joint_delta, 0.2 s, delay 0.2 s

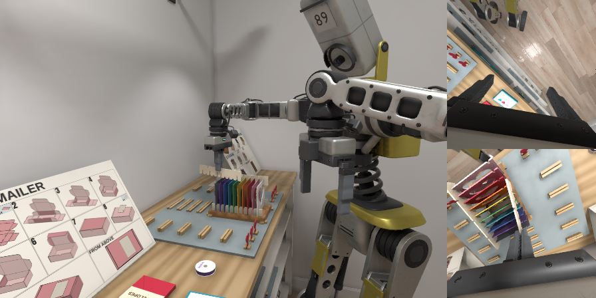R joints 87 65 -86 114 -91 92 -78, 398 -276 197, 1 0 -100, 79 61 0, 3. L joints 81 66 -66 132 -82 104 -114, 320 240 252, 0 0 -100, 0 100 0, 110. Torso joints 469. Base. Camera 639 680 441, -26 -95 -17, -96 27 -2

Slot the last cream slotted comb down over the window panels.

R493489503584500503459498 B500500500
